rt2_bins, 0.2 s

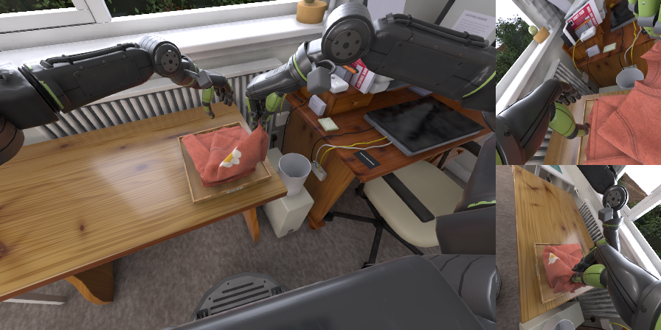R 430 -134 219, 4 6 -100, 55 83 7, 0, tips 14 41 126, 22 54 127, 2 51 127, -13 47 122, -28 49 109. L 598 -60 160, 6 -9 -99, -59 80 -11, 55, tips 15 -12 124, 21 -82 125, 4 -81 125, -13 -83 122, -28 -84 109. Base. Head -14 52. Camera 96 -20 508, 60 -15 -79, -25 -97 0

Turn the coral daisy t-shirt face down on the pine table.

0 122 127 129 130 127 122 254 128 128 128 128 128 128 128 128 128 128 128 128 128 128 128 130 114 120 128 127 120 110 128 128 128 128 128 128 128 128 128 128 128 128 128 128 128 128 128 128 128 128
